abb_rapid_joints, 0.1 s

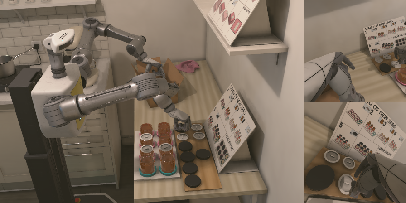R joints 105 17 -109 80 -108 64 -71, 637 67 61, -1 0 -100, 96 -28 -1, 3, tips 17 36 122, 18 66 124, 7 46 80, -11 44 71. L joints 93 110 -100 121 -88 36 -134, 501 361 228, 4 -34 -94, -99 -13 0, 55, tips 11 -2 134, 16 -100 136, 7 -47 80, -11 -44 71. Torso joints 717. Base. Camera 539 -1391 1101, -3 86 -50, 100 1 -5
T_ROB_R: MoveAbsJ [105.1,17.4,-109.1,79.9,-107.6,64.3,-70.8], vmax, fine, tool0;
T_ROB_R: g_MoveTo 3.4;
T_ROB_R: Set_thumb [17.4,36.5,122.0];
T_ROB_R: Set_index [18.4,65.7,123.8];
T_ROB_R: Set_middle [6.6,46.5,79.6];
T_ROB_R: Set_ring [-10.7,43.6,71.4];
T_ROB_L: MoveAbsJ [93.4,110.0,-99.5,121.3,-88.2,36.0,-133.7], vmax, fine, tool0;
T_ROB_L: g_MoveTo 55.4;
T_ROB_L: Set_thumb [10.6,-1.9,133.8];
T_ROB_L: Set_index [16.1,-99.8,135.5];
T_ROB_L: Set_middle [7.1,-47.3,80.0];
T_ROB_L: Set_ring [-10.8,-43.7,71.3];
Set_torso [716.7];
Set_base [0.0,0.0,0.0];

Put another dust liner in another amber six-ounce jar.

T_ROB_R: MoveAbsJ [104.0,17.0,-109.6,79.6,-109.4,62.5,-71.2], vmax, fine, tool0;
T_ROB_R: Set_thumb [17.5,36.1,122.4];
T_ROB_R: Set_index [18.2,65.4,123.4];
T_ROB_R: Set_middle [6.5,46.8,80.1];
T_ROB_R: Set_ring [-10.7,43.5,71.1];
T_ROB_L: MoveAbsJ [93.4,110.1,-99.5,121.4,-88.1,36.0,-133.8], vmax, fine, tool0;
T_ROB_L: g_MoveTo 55.7;
T_ROB_L: Set_thumb [10.8,-1.4,133.6];
T_ROB_L: Set_index [15.9,-100.0,135.4];
T_ROB_L: Set_middle [7.1,-47.3,80.1];
T_ROB_L: Set_ring [-10.8,-43.5,71.1];
Set_base [0.0,0.1,0.0];
